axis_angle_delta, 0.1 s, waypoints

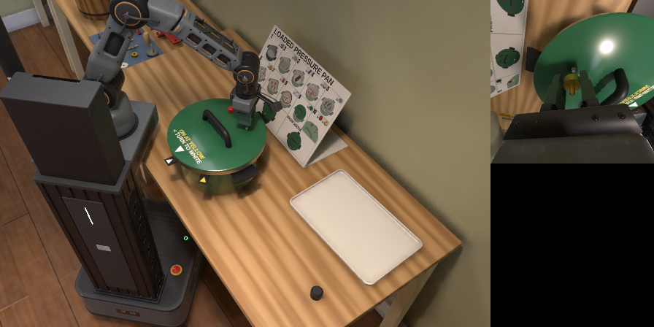R 94 -430 216, 0 0 -100, -98 19 0, 27. Base. Camera -929 -616 1254, 63 12 -77, 18 -98 0

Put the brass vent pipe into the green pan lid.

position: 0.0 0.0 -0.2; rotation: 0.24 0.37 -0.90 0.4; gripper: 0.0
base: 0.0 0.0 0.0
